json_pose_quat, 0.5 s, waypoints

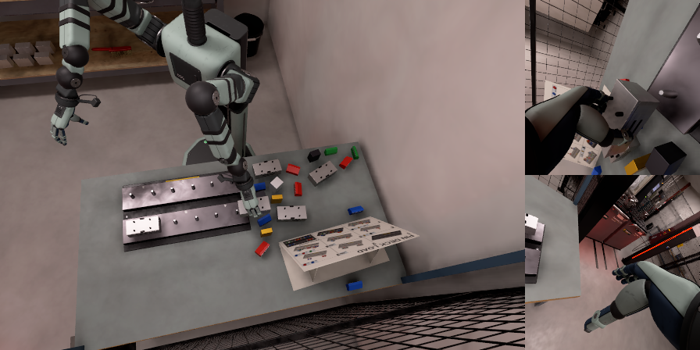R 539 -158 1178, 0 0 -100, 100 0 0, 81, tips 13 -10 103, 18 89 104, 3 90 105, -11 90 102. L 343 466 1001, -24 24 -94, -70 -71 0, 50, tips 13 -8 105, 17 -71 105, 3 -71 105, -11 -71 102. Base. Camera 689 636 2129, -38 -17 -91, -56 82 8
{"right": {"position": [0.539, -0.158, 1.178], "rotation": [0.000, -0.707, -0.707, 0.002], "gripper": 0.081, "thumb": [0.013, -0.010, 0.103], "index": [0.018, 0.089, 0.104], "middle": [0.003, 0.090, 0.105], "ring": [-0.011, 0.090, 0.102]}, "left": {"position": [0.343, 0.466, 1.001], "rotation": [0.066, -0.911, 0.375, 0.159], "gripper": 0.050, "thumb": [0.013, -0.008, 0.105], "index": [0.017, -0.071, 0.105], "middle": [0.003, -0.071, 0.105], "ring": [-0.011, -0.071, 0.102]}, "base": [0.000, 0.000, 0.000]}

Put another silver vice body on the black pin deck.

{"right": {"position": [0.539, -0.159, 1.178], "rotation": [0.000, -0.707, -0.707, 0.001]}, "left": {"position": [0.410, 0.389, 0.999], "rotation": [0.066, -0.911, 0.375, 0.158], "gripper": 0.034, "thumb": [0.012, -0.044, 0.095], "index": [0.017, -0.051, 0.102], "middle": [0.004, -0.059, 0.103], "ring": [-0.010, -0.065, 0.101]}}
